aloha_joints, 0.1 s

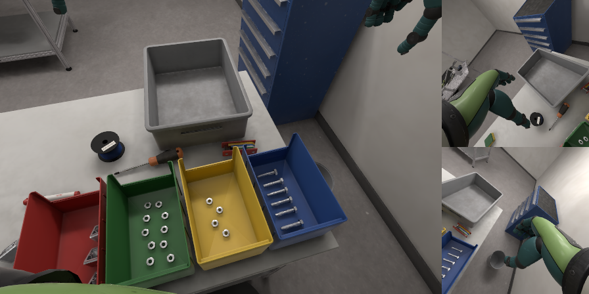R joints 88 44 -51 107 79 -93 31, 526 -157 399, 1 4 -100, 88 47 3, 61, tips 15 8 124, 21 84 126, 4 85 125, -12 85 122, -28 92 108. L joints -9 121 38 115 101 -75 51, 455 320 444, 0 0 -100, -99 -15 0, 96, tips 15 12 123, 21 -106 124, 4 -106 125, -13 -107 122, -28 -104 102. Camera 120 17 590, 55 13 -82, 23 -97 0
[-0.153, 2.105, 0.666, 2.004, 1.763, -1.308, 0.897, 1.00, 0.015, 0.012, 0.123, 0.021, -0.106, 0.124, 0.004, -0.106, 0.125, -0.013, -0.107, 0.122, -0.028, -0.104, 0.102, 1.531, 0.771, -0.885, 1.866, 1.384, -1.629, 0.537, 0.64, 0.015, 0.008, 0.124, 0.021, 0.084, 0.126, 0.004, 0.085, 0.125, -0.012, 0.085, 0.122, -0.028, 0.092, 0.108]

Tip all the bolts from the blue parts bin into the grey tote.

[-0.153, 2.106, 0.666, 2.005, 1.763, -1.309, 0.897, 1.00, 0.015, 0.012, 0.123, 0.021, -0.106, 0.124, 0.004, -0.106, 0.125, -0.013, -0.107, 0.122, -0.028, -0.104, 0.102, 1.446, 0.825, -0.842, 1.918, 1.457, -1.549, 0.398, 0.54, 0.015, 0.012, 0.124, 0.021, 0.082, 0.126, 0.004, 0.084, 0.125, -0.012, 0.080, 0.122, -0.027, 0.082, 0.110]
